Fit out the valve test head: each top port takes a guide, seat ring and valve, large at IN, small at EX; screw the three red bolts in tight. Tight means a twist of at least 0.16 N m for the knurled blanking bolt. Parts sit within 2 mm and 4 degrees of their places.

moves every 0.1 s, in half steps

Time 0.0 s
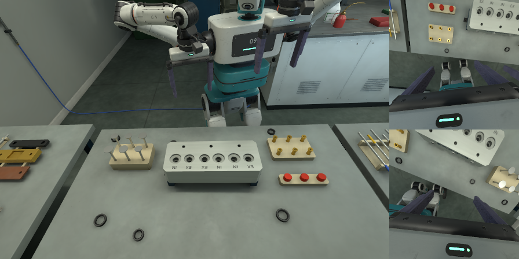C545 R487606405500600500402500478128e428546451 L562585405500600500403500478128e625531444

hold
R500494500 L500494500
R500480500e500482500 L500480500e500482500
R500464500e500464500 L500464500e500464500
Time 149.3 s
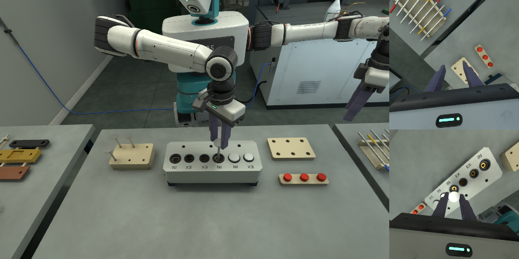C545 R508618348500600499436501577034e440541379 L620613370500600500444500417055e637567440

R500552500
R500558500
R500558500
R500554500
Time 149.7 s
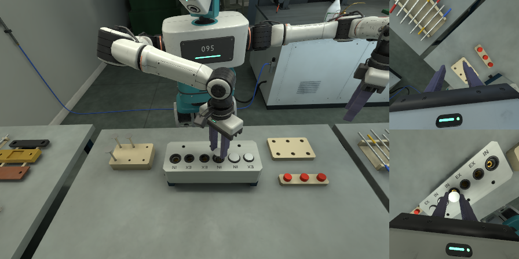C545 R508631348500600500436500577034e440547376 L620613370500600500444500417055e637567440

R500544500e506514495
R500530500
R500512500
hold
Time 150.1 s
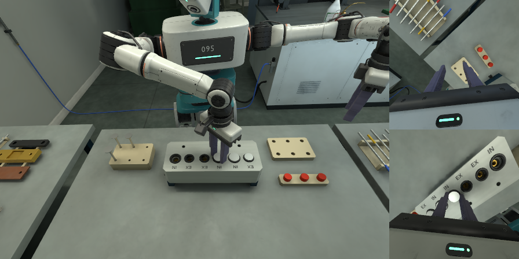C545 R508636348500600500436500577034e441549375 L620613370500600500444500417055e637568440

R500500500
hold
R500500500500500500510
R500500500500500500509
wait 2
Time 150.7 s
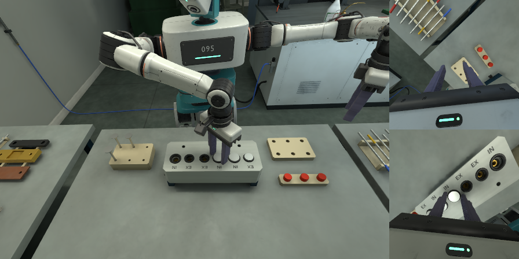C545 R508636348500600500436500577044e441549375 L620613370500600500444500417055e637568440

R500496500
R496480501
R486466505
R452472519
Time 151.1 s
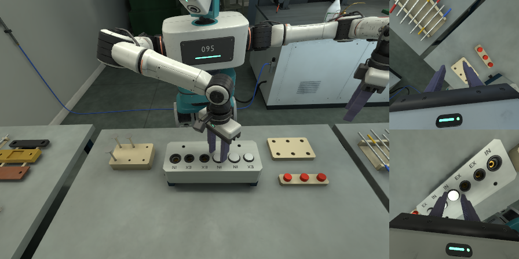C545 R507632348500600499436501577043e439547376 L620613370500600500444500417055e637568440

R420486531
R405494534
R402498537e408484532
R402498537
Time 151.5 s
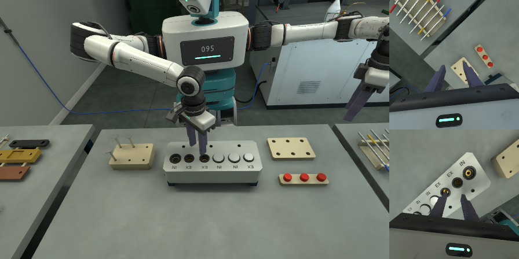C545 R487630355501600499436501577043e419543381 L620613370500600500444500417055e637567440

R402498537
R400500538
R400500538
R400498535e417512560
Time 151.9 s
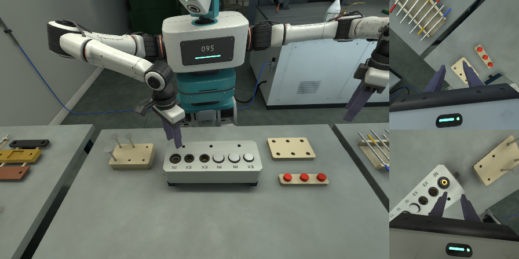C545 R469630362501600499436501577043e398545392 L620613370500600500444500417055e637567440

R400498535e418518568
R402498537e419530575
R400498538
R400498538e426566582
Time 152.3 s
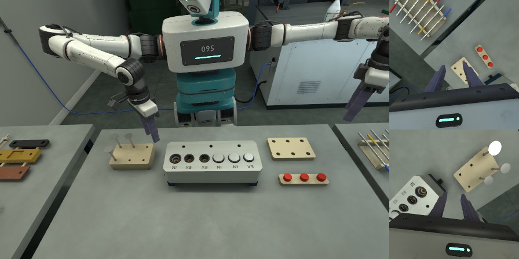C545 R444630371501600499436502577043e379551409 L620613370500600500444500417055e637568440

R400498535
R400500535503500503500
R405502534
R429510526
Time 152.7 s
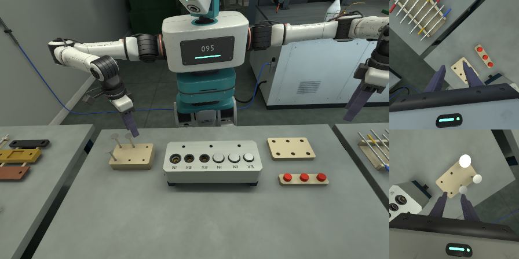C545 R424629379501600499436501577043e367568429 L620613370500600500444500417055e637567440

R458518516
R480514507
R493506501
hold
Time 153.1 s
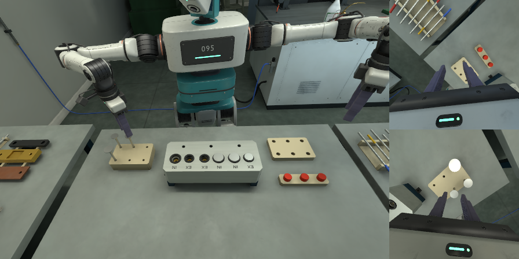C545 R418632381500600500436500577043e365573434 L620613370500600500444500417055e637567440

hold
R500512500
R500524500
R500528500
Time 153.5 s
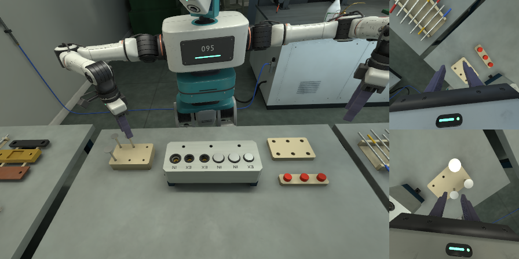C545 R418635381500600500436500577043e365574434 L620613370500600500444500417055e637567440

R500524500
R500514500
hold
hold
R500500500500500500460
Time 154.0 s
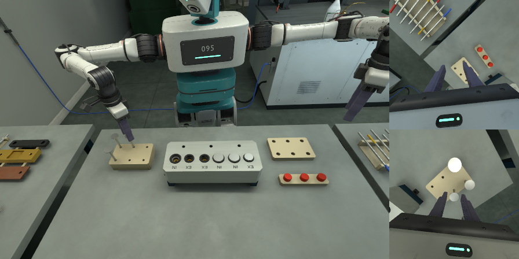C545 R418638381500600500436500577043e365574434 L620613370500600500444500417055e637567440

R500500500500500500460
R500500500500500500460
R500500500500500500467
R500496500
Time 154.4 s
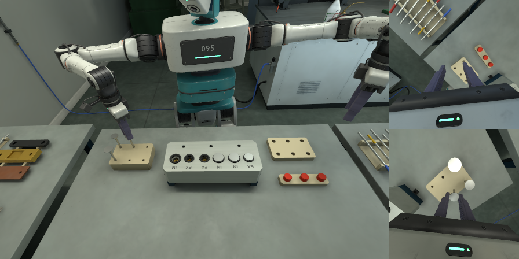C545 R418638381500600500436500577028e365574434 L620613370500600500444500417055e637567440

R500478500
R500452500
R501422499
R506404498
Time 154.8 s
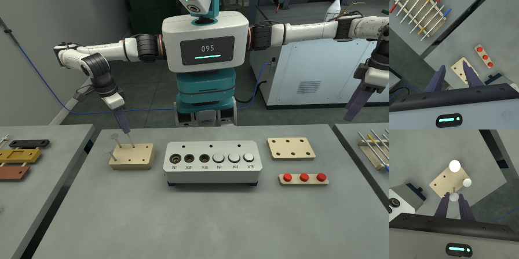C545 R418625381500600500436500577028e365572433 L620613370500600500444500417055e637567440

R528404489
R554418476
R579446465
R594470459e548424422
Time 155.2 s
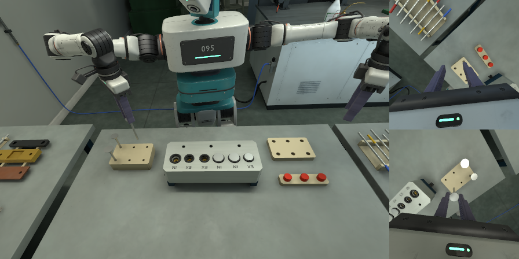C545 R431610375499600501436499577028e371559421 L620613370500600500444500417055e637567440

R600482459e558428424
R602484458e566438427
R603486456e573448429
R602488455e579456432
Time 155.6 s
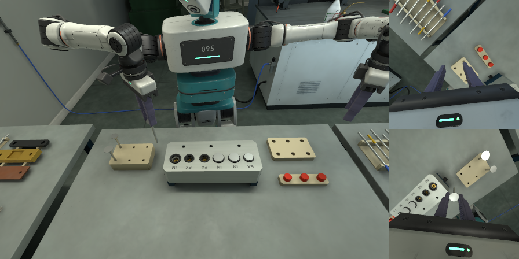C545 R454606366499600501436499577028e386544404 L620613370500600500444500417055e637568440

R602492455e583464437
R602494455e587474441
R602498455e589482447
R602498455e592486453
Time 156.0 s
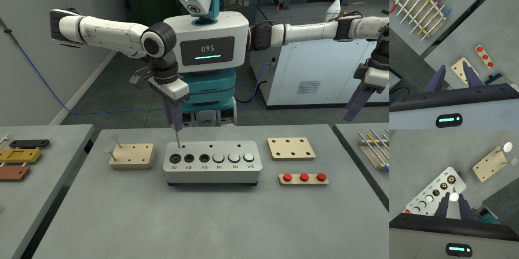C545 R476605357499600501436499577028e406538391 L620613370500600500444500417055e637567440

R602498455
R596502457
R571512466
R542520478
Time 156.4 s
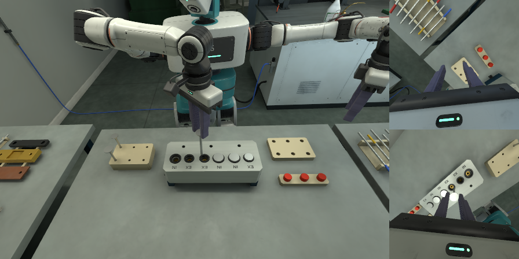C545 R494607349499600501436499577028e426538382 L620613370500600500444500417055e637567440

R516516488
R503506495
hold
hold
R500518500
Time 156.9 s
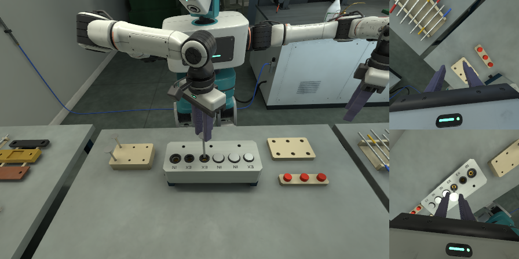C545 R495608348500600500436500577028e428539381 L620613370500600500444500417055e637567440

R499534499
R499534499
R500528500
R500534500e499508496
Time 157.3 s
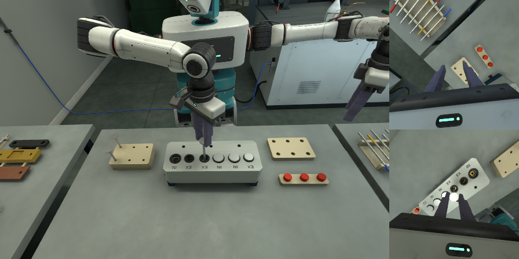C545 R495615348500600500436500577028e428541380 L620613370500600500444500417055e637567440

R500542500e500510494
R500550500
R500556500
R500560500
